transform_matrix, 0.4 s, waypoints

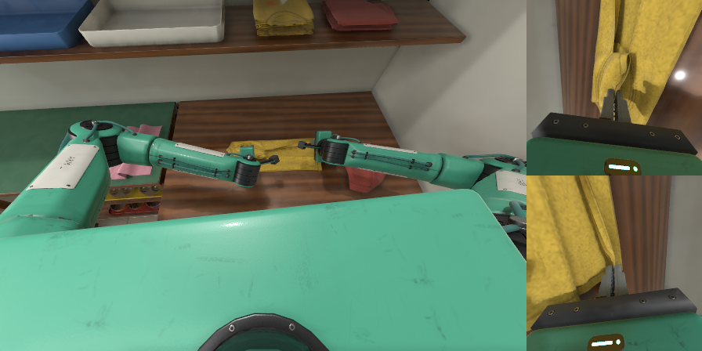R 550 -274 789, 70 -4 -71, 71 -3 70, 3. L 505 8 799, 71 -3 -71, -71 3 -71, 3. Base. Camera 117 -8 1397, 44 -5 -89, -11 -99 0
right matrix: 0.046 0.709 0.704 0.550 0.999 -0.030 -0.035 -0.274 -0.004 0.705 -0.709 0.789; gripper: 0.003
left matrix: -0.043 -0.705 0.707 0.505 -0.999 0.029 -0.032 0.008 0.002 -0.708 -0.706 0.799; gripper: 0.003
base: 0.000 0.000 0.000

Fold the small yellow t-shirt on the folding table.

right matrix: 0.046 0.704 0.709 0.550 0.999 -0.030 -0.035 -0.274 -0.003 0.710 -0.704 0.788; gripper: 0.017
left matrix: -0.043 -0.706 0.706 0.504 -0.999 0.030 -0.031 0.008 0.001 -0.707 -0.707 0.798; gripper: 0.017
